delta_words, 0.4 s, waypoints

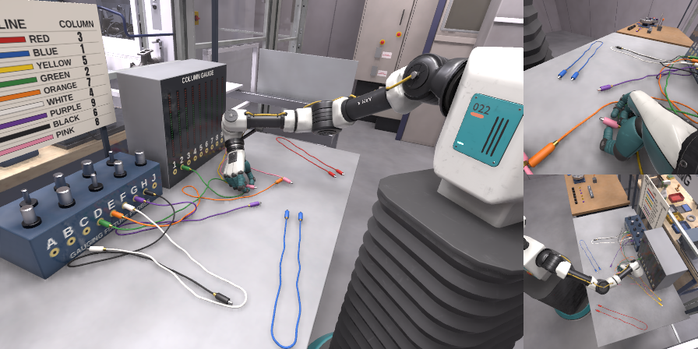R 2 518 828, 48 87 -15, -28 -1 -96, 10, tips 19 29 106, 18 65 108, 6 43 74, -10 40 66, -21 39 60. Base. Camera 515, 4 48 87, 100 -8 0

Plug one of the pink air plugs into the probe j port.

R right 2 down 4 tipaway 0 open 1t499500500i500500501m500500501r499500501l500500499
